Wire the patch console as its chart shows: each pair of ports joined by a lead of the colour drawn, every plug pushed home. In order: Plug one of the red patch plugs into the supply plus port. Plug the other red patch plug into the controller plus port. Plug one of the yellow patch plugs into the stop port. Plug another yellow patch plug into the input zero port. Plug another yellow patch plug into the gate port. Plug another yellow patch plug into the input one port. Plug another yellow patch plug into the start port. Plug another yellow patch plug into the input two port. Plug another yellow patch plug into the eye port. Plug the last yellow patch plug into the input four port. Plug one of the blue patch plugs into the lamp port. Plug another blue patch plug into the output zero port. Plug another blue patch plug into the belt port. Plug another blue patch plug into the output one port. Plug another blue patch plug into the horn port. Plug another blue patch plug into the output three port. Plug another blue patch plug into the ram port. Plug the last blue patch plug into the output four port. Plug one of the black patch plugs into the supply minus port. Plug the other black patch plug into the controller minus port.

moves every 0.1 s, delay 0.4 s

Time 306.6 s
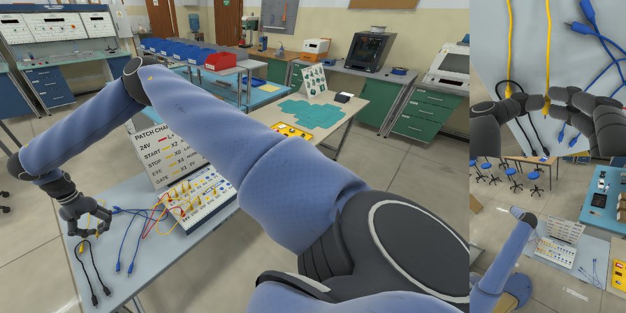C539 R364678352517598490588490546003t500485659i515509660m485512660e446538374 E456538

R495442514503500503500t500514492i500490495m500488494
R497440511504499505500t500513492i500491495m500489494
R499439509506499506500t500511494i500492496m500490495
R499439508507500507500
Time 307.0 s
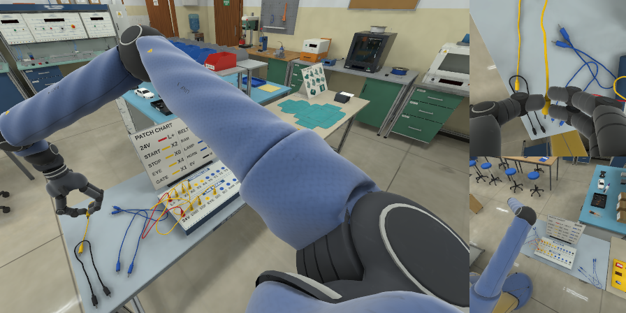C539 R362652360516598490588490546003t500485659i515508660m485512660e450522373 E456538

R498439507507500507500
R499439509506499507500
R500438510506499507500e524466495
R500439511507500508500e524466494
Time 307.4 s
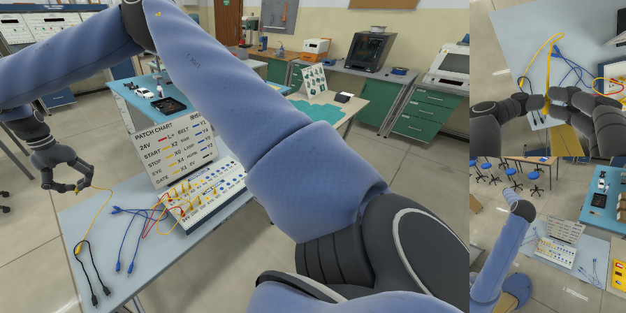C539 R360626366509600497588494546003t500485659i515508660m485512661e458505372 E456538

R500440510507501508500
R500440509507501508500
R500442508507500507500
R499448508506500506500
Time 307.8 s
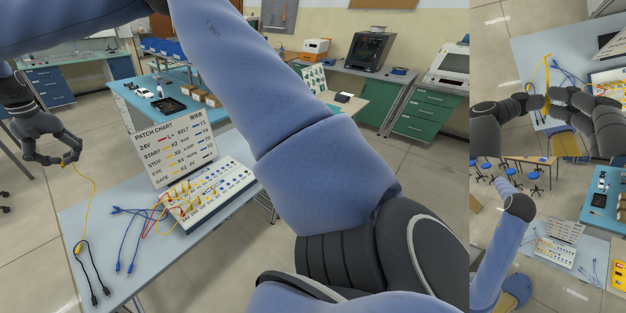C539 R359599371497600506588500547002t500485659i515508660m485512661e469488371 E456538

R499456507505501505500
R499467505504501504500e510487494
R499479502502500503500e506492496
R499489500
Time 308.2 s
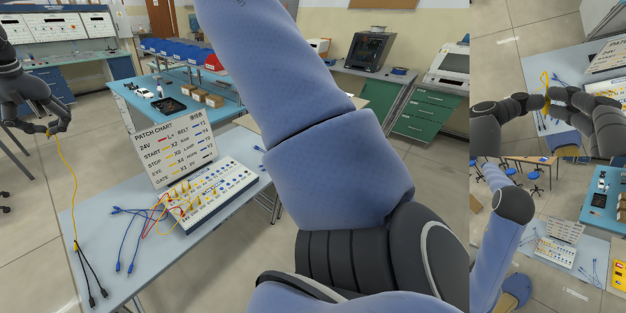C539 R359573376485597517588506546002t500485659i515508660m485512661e480475368 E456538

R500496499501500500500
hold
hold
hold
